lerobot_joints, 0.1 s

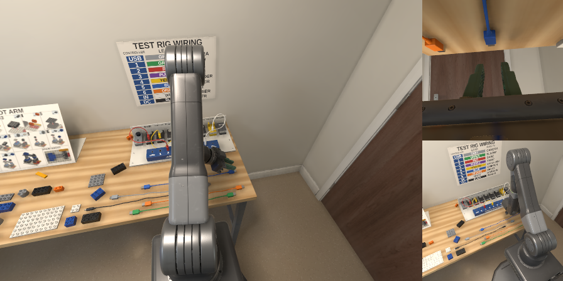R joints 9 59 119 -97 52 -3, 430 -227 60, 0 -79 -61, 100 0 0, 25. Torso joints 530. Base. Head -12 44. Camera -88 -18 755, 70 -15 -70, -21 -98 0
{"j1.pos": 9.0, "j2.pos": 58.6, "j3.pos": 118.7, "j4.pos": -96.6, "j5.pos": 51.8, "j6.pos": -3.5, "grip.pos": 23, "t1.pos": 529.9, "forward.pos": 0.0, "left.pos": 0.0, "turn_left.pos": 0.0, "pan.pos": -12.0, "tilt.pos": 44.1}

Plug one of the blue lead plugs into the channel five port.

{"j1.pos": 9.1, "j2.pos": 58.8, "j3.pos": 118.6, "j4.pos": -96.8, "j5.pos": 51.7, "j6.pos": -3.3, "grip.pos": 23, "t1.pos": 529.9, "forward.pos": 0.1, "left.pos": -0.1, "turn_left.pos": 0.0, "pan.pos": -11.9, "tilt.pos": 43.9}
